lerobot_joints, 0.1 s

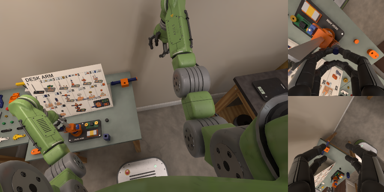R joints 3 26 59 29 135 136 -84, 651 -203 336, 14 9 -99, -84 -52 -17, 49, tips 19 -33 146, 18 32 147, -18 33 147, -18 -34 147. L joints 32 -10 40 74 132 132 49, 411 397 115, 0 -1 -100, -62 78 0, 9, tips 19 12 145, 18 -14 145, -18 -4 143, -18 5 143. Torso joints 833. Base. Camera 93 -16 862, 48 -9 -87, -19 -98 0
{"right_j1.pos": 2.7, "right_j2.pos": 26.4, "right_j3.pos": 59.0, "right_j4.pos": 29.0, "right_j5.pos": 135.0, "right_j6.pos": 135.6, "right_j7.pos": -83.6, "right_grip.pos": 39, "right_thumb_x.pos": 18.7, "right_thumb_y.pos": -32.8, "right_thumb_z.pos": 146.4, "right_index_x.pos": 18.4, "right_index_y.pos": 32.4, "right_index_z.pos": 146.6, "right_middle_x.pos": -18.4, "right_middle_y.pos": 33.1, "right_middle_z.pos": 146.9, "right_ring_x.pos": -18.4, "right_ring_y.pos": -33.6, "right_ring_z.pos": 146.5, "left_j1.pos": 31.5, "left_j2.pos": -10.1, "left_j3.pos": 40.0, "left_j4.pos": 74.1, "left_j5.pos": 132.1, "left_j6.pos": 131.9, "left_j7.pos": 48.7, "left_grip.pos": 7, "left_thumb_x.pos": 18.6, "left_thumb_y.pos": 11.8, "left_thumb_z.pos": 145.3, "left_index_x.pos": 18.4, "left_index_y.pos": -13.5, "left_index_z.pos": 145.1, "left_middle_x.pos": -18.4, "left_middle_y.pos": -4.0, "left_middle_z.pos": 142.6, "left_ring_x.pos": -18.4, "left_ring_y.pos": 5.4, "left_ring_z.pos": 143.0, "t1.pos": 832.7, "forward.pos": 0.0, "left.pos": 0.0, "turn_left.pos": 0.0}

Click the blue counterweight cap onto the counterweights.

{"right_j1.pos": 2.7, "right_j2.pos": 26.8, "right_j3.pos": 58.9, "right_j4.pos": 28.8, "right_j5.pos": 134.9, "right_j6.pos": 135.7, "right_j7.pos": -83.6, "right_grip.pos": 39, "right_thumb_x.pos": 18.8, "right_thumb_y.pos": -32.8, "right_thumb_z.pos": 146.4, "right_index_x.pos": 18.4, "right_index_y.pos": 33.1, "right_index_z.pos": 146.5, "right_middle_x.pos": -18.4, "right_middle_y.pos": 33.4, "right_middle_z.pos": 146.3, "right_ring_x.pos": -18.4, "right_ring_y.pos": -33.3, "right_ring_z.pos": 146.5, "left_j1.pos": 31.4, "left_j2.pos": -10.9, "left_j3.pos": 40.0, "left_j4.pos": 74.9, "left_j5.pos": 132.3, "left_j6.pos": 131.6, "left_j7.pos": 49.0, "left_grip.pos": 0, "left_thumb_x.pos": 18.3, "left_thumb_y.pos": -19.6, "left_thumb_z.pos": 126.5, "left_index_x.pos": 18.4, "left_index_y.pos": 29.9, "left_index_z.pos": 116.1, "left_middle_x.pos": -18.4, "left_middle_y.pos": 28.5, "left_middle_z.pos": 118.0, "left_ring_x.pos": -18.4, "left_ring_y.pos": -28.1, "left_ring_z.pos": 118.5, "t1.pos": 831.4, "forward.pos": 0.1, "left.pos": 0.0, "turn_left.pos": 0.0}
